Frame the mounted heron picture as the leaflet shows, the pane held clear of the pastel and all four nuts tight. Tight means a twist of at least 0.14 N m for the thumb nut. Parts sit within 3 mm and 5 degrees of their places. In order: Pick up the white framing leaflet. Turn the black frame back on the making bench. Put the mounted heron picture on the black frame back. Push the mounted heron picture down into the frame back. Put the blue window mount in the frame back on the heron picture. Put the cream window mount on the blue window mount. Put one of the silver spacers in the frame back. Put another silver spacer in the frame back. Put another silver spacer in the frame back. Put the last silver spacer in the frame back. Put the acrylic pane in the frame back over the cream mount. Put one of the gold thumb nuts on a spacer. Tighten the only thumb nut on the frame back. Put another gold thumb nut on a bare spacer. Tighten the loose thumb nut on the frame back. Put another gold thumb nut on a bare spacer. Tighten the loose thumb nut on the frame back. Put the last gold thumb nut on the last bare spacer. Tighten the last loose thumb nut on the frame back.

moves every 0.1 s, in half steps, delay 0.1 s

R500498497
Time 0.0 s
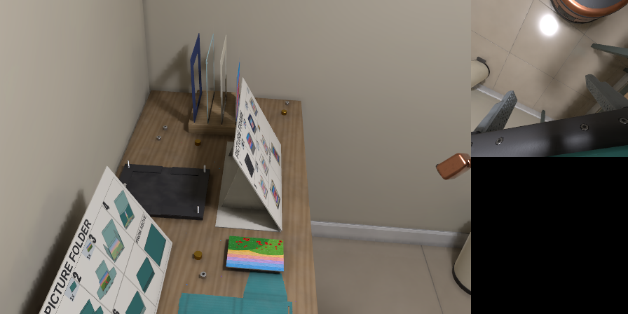C537 R659693440500600500424500434110

E496509
E486532
E472565
E458599
E446626
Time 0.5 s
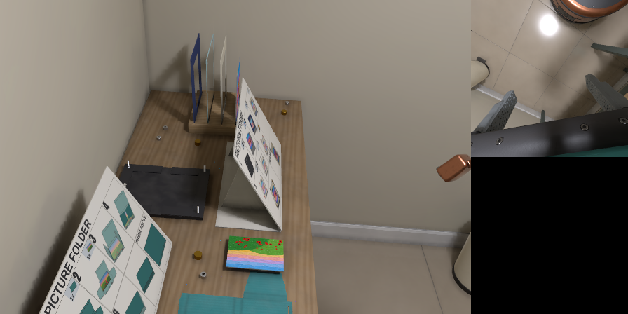C537 R659693440500600500424500434110

E440640
E439641
E445627
E456601
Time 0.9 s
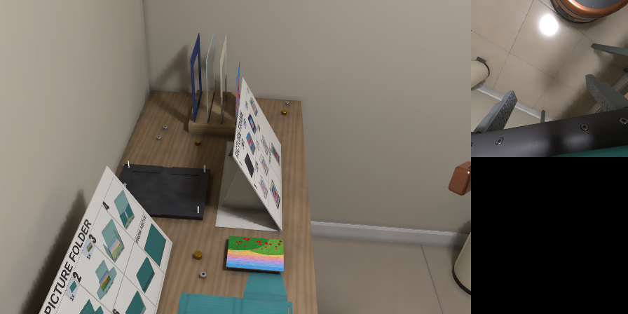C537 R659693440500600500424500434110

E472565
hold
hold
hold
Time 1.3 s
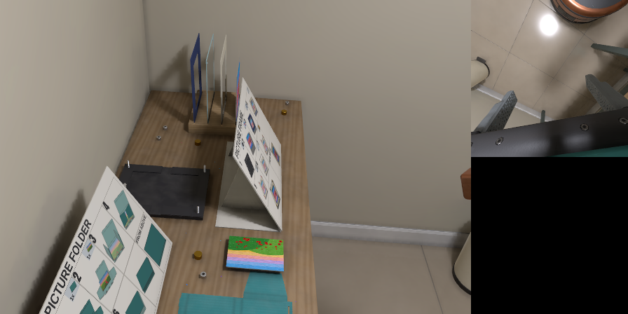C537 R659693440500600500424500434110

hold
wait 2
R476492479499492502500
R449486461496484505500
R412478433492474509500
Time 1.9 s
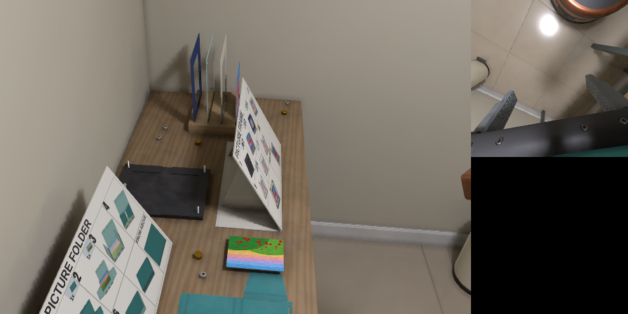C537 R659693440500600500425500434110

R388474418488468510500
R371470405486462511500
R365468402487460512500
R364468400486458514500
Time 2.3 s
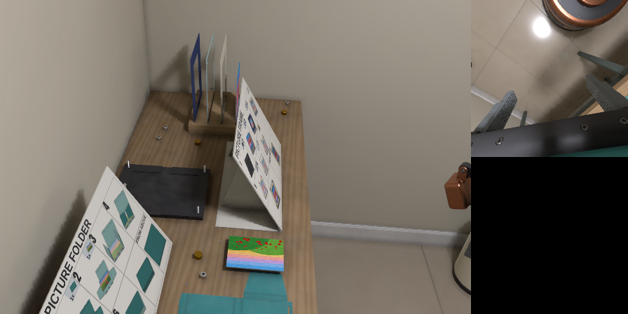C537 R642690428496600494437493423110

R366468400486458515500
R364468399484458515500
R366466398485458515500
R365466398485458516500
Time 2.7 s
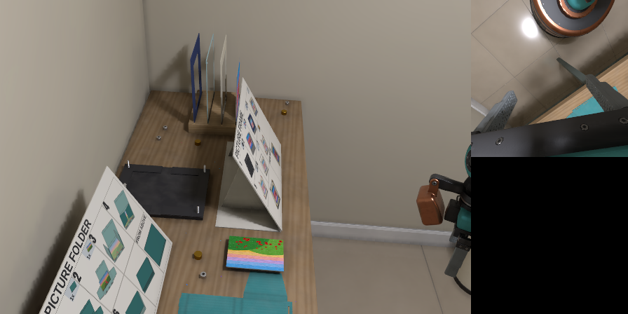C537 R620685412492599485458483411110

R365466397485458517500
R366466397484458516500
R369464398484458517500
R371462397485458515500
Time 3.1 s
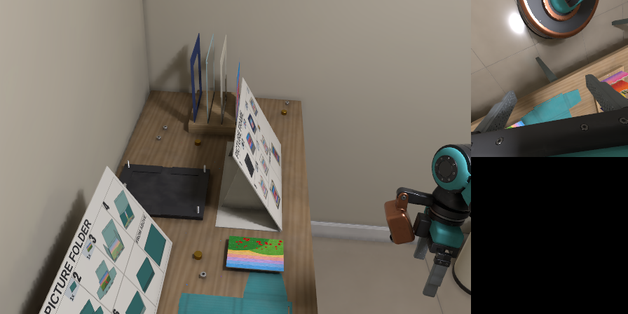C537 R599680396489596476481474405110

R372460398484458516500
R373460398483456517500
R372460398484456516500
R373462397483458517500
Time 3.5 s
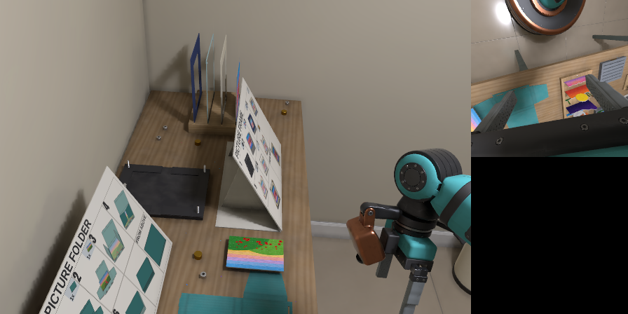C537 R578674380489593465507466406110

R372462395484458516500
R372462393484458517500
R373460393482458518500
R375462399483458517500
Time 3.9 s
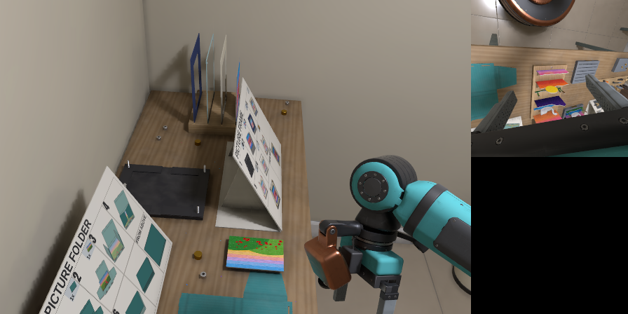C537 R557668364491589456532460414110

R382462407484460517500
R401468423486466513500
R425474440489476510500
R454482461492486507500
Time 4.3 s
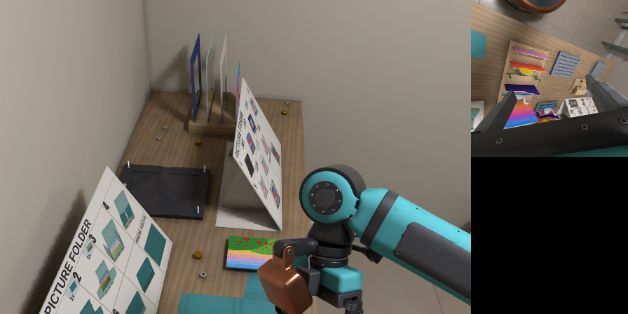C537 R538662349496585447553457427110

hold
hold
hold
hold
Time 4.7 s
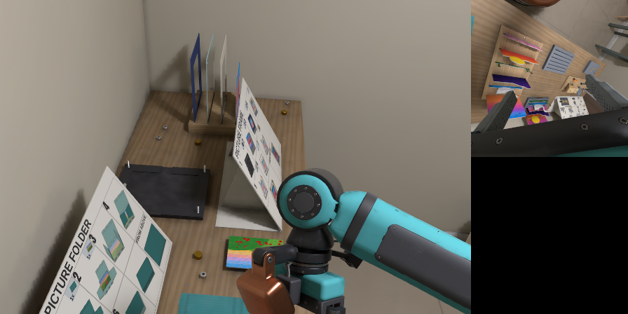C537 R532660344497583444559457432110

hold
hold
R504498498
R504496498
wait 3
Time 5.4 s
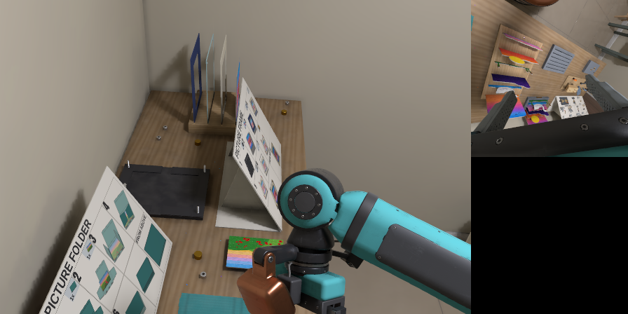C537 R532660344496583444559457432110

hold
B502499500
B505496500
B509493500
B512489500
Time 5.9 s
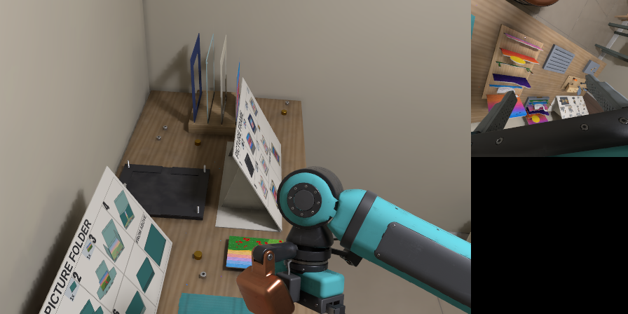C537 R532660345496583444559457432110

B515487500
B519484500
B523481500
B526478500
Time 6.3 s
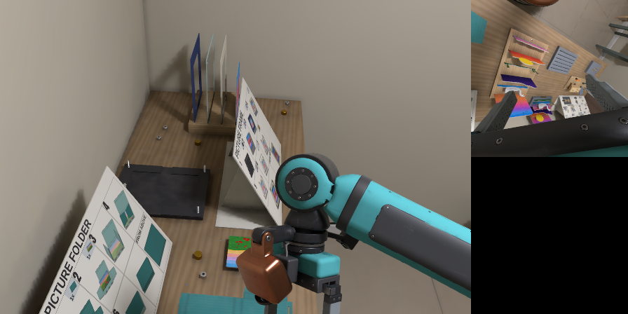C537 R531660354496583444559457432110

B529475499
B532473499
B536470500
B539468500
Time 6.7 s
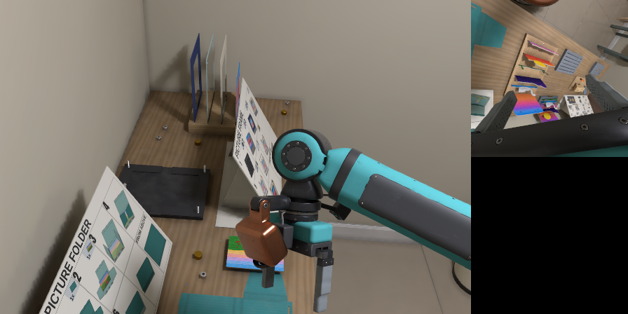C537 R531660371496583444559457432110

B541466500
B543464499
B546462499
B548459500
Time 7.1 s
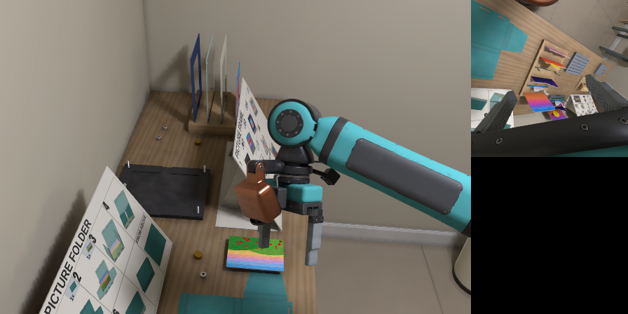C537 R531660394496583444559457432110

B550458500
B552456499
B554455499
B556454500
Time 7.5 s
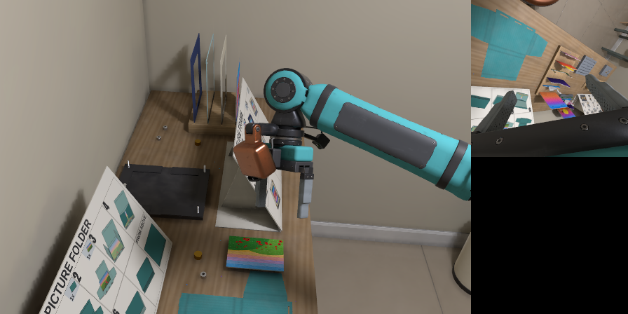C537 R531660423496583444559457432110

B557453500
B558452499
B558451499
B559450499
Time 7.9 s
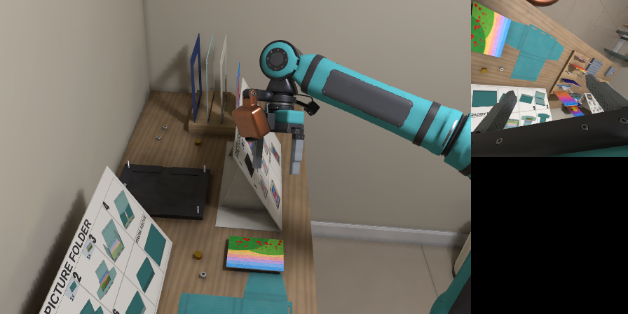C537 R530660454496583444559457432110

B559450500
B560450500
B560450500
B559450499
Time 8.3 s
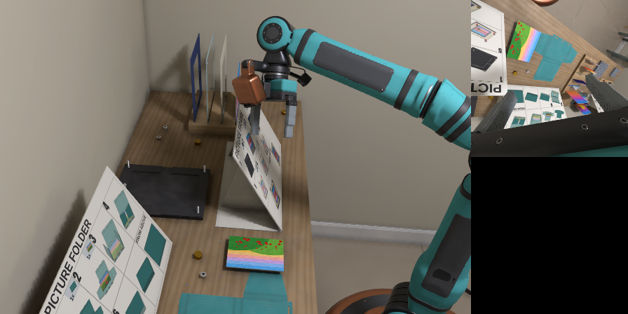C537 R530660487496583444559457432110

B558451499
B558452499
B558452500
B556453500
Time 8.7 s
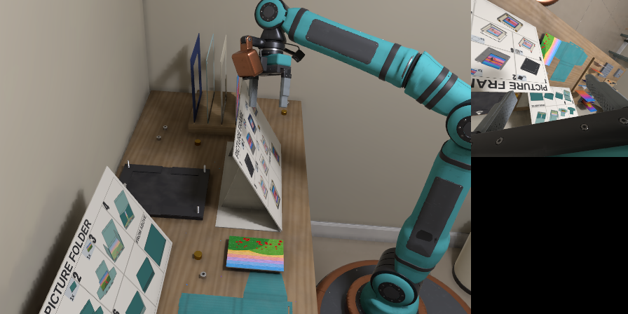C537 R530660520496583444558457431110

B555454499
B553455499
B551457500
B549459500
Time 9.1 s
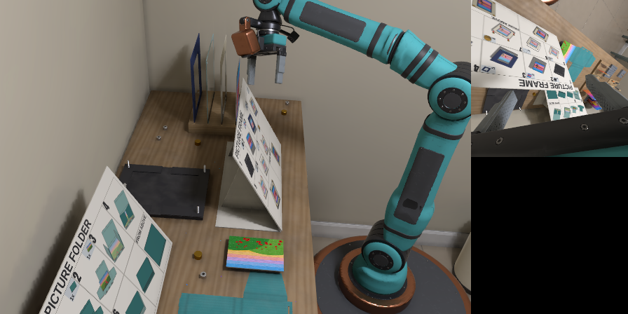C537 R530660550496583444558457431110

B547461499
B545462499
B543464500
B540466500
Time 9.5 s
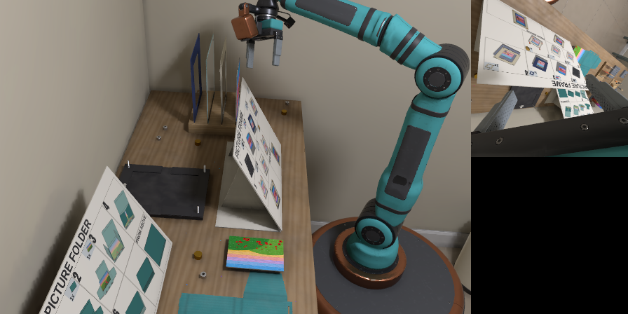C537 R529660576496583444558457431110

B537469500
B534472500
B531474500
B528477499
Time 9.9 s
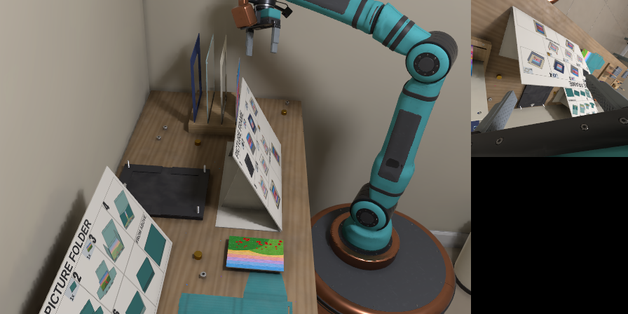C537 R529660596496583444558457431110

B525479499
B521482500
B518485500
B514489500
